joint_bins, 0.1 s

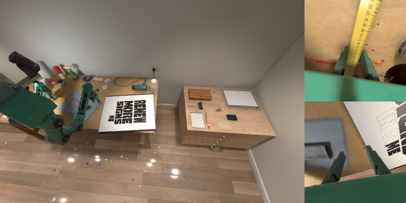R joints -11 -20 63 74 108 161 111, 425 -151 905, 0 0 -100, 15 -99 0, 60. L joints 42 -27 70 52 141 117 -81, 330 530 768, -1 0 -100, 0 100 0, 33. Torso joints 269. Base. Camera -115 -1068 2040, 55 24 -80, 37 -93 -2

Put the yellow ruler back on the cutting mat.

128 128 128 128 128 128 128 148 122 139 124 120 129 126 121 61 128 128 128 128
